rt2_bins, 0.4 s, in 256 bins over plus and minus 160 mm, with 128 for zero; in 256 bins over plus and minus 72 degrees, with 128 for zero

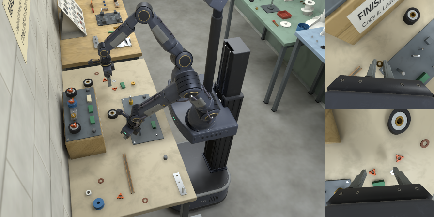R 488 -315 60, 0 0 -100, 0 -100 0, 79. L 460 152 68, 26 -28 -93, -74 -68 0, 19. Camera 551 1184 1304, -18 -68 -71, -97 26 0

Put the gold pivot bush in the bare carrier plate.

0 193 94 130 128 128 128 71 90 70 137 128 128 142 252
